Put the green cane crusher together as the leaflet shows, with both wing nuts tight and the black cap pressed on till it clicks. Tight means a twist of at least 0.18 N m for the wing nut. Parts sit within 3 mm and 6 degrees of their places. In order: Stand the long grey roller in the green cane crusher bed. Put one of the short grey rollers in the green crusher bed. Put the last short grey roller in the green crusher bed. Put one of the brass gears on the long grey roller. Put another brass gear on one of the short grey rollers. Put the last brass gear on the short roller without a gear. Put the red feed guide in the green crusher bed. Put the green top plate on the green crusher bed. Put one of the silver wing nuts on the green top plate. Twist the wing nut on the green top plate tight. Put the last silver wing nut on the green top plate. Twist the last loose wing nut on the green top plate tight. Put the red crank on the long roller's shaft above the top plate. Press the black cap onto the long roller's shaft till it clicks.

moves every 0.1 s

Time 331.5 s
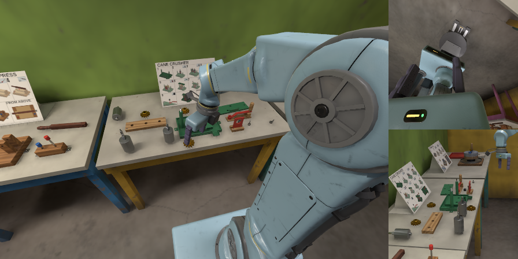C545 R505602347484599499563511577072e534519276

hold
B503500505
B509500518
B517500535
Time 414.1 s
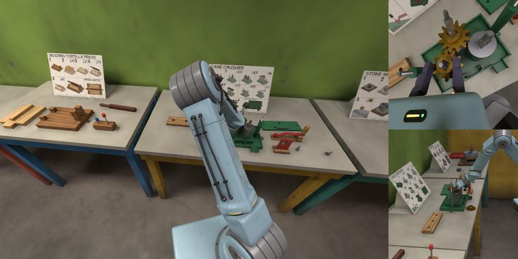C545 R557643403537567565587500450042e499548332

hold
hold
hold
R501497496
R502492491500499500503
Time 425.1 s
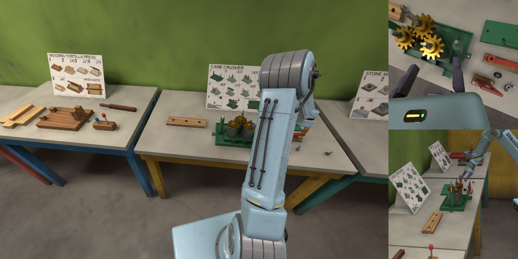C545 R591635395477573565594498535072e551542333

R525506487503509501500
R524506487503509501500
R523507487503509501500
R523508486503510500500
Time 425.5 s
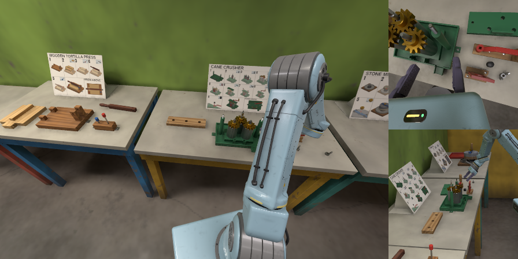C545 R602638390485569571598498522072e557543333

R524508486502510500500
R524508488502509501500
R525508488503509501500
R526508486504510500500
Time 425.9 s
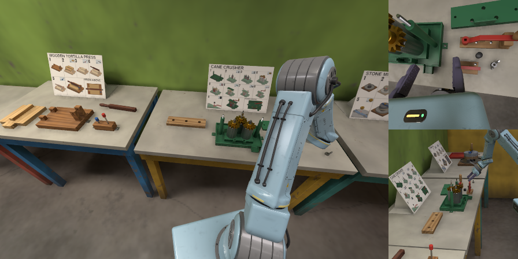C545 R612641384495566575600499507072e563546333

R529509484504511500500
R531509483504512501500
R525507486503510501500
R517506490502507500500
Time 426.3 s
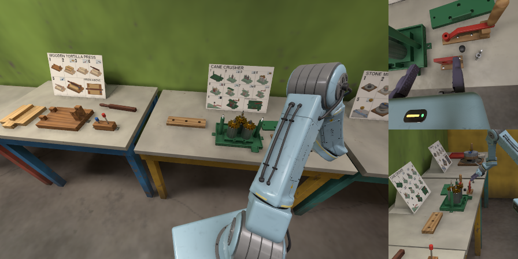C545 R625645377507562578600500491072e571549334

R508503496
R503501499
hold
hold
hold
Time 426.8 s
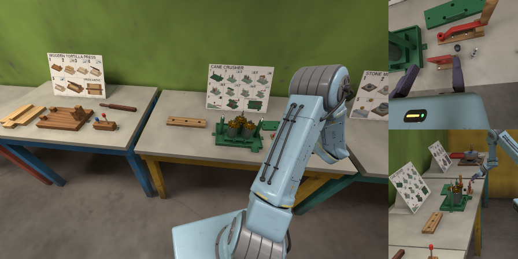C545 R627646376510561578599499488072e572550334

R499509504500501500500
R499518509500501501500
R500522513
R500521513500500500495
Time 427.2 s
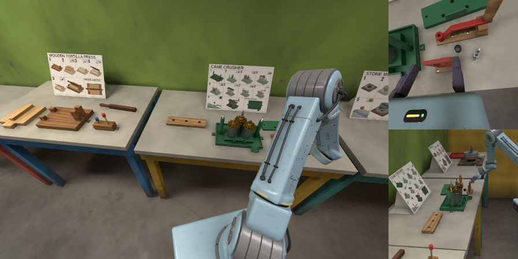C545 R627652379510562578599500487072e574555338

R498517510
R497512507
R497506503
hold
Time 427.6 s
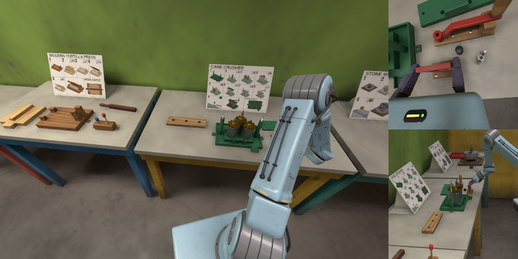C545 R626658382510562578599500487067e575559341

hold
R500499499500500500460
R500499500500500500460
R500500500500500500460
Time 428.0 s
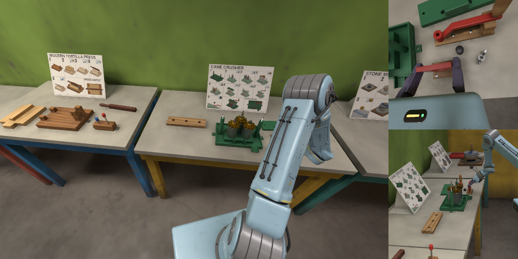C545 R626658382510562578599500487058e575559341

R500500500500500500460
R500500500500500500490
R500500500500500500490
R500500500500500500490
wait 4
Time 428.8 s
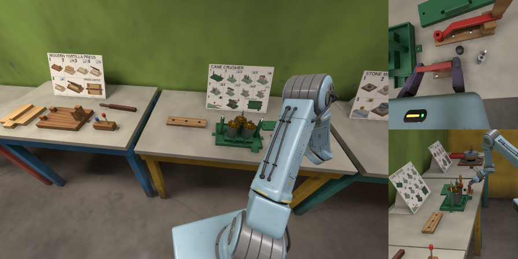C545 R626658382510562578599500487057e575559341

R500491500
R498482499
R488475496e483480490
R476473492e476474487
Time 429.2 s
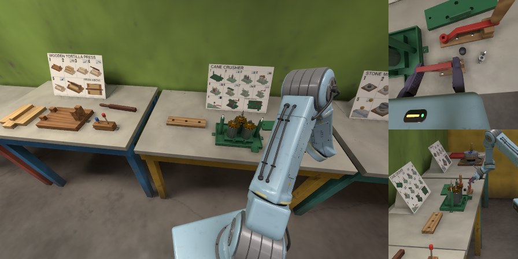C545 R622650381510562578599500487057e570554338

R463476486e471472484
R454483483e469473482
R449489488
R447493494
